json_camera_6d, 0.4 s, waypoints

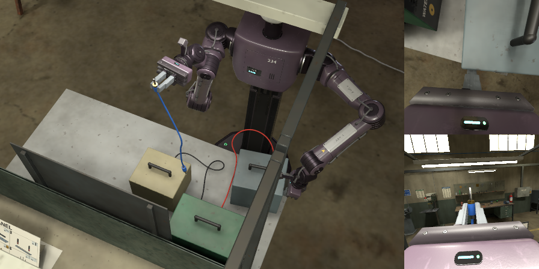R -142 -152 1499, -53 58 -62, -84 -46 29, 17. L 361 253 2041, -23 47 85, 22 -83 52, 0. Base. Camera 2046, 0 -53 -85
{"right": {"position": [-0.142, -0.152, 1.499], "rotation": [0.119, -0.672, -0.731, -0.837, -0.464, 0.291], "gripper": 0.017}, "left": {"position": [0.361, 0.253, 2.041], "rotation": [-0.947, -0.309, -0.088, 0.221, -0.826, 0.519], "gripper": 0.000}, "base": [0.000, 0.000, 0.000]}

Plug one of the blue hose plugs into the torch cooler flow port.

{"right": {"position": [-0.141, -0.153, 1.498], "rotation": [0.120, -0.672, -0.731, -0.837, -0.464, 0.290], "gripper": 0.000}, "left": {"position": [0.360, 0.253, 2.040], "rotation": [-0.946, -0.312, -0.091, 0.222, -0.825, 0.520], "gripper": 0.000}, "base": [0.000, 0.000, 0.000]}
